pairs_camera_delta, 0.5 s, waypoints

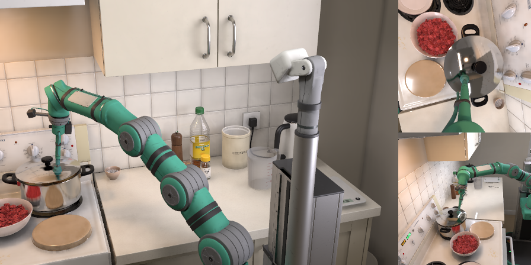R -514 137 1784, -16 85 50, -29 -52 80, 0. Camera 952, 0 -93 -37

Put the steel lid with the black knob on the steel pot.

position x=-1 y=+8 z=+4 grip=+40
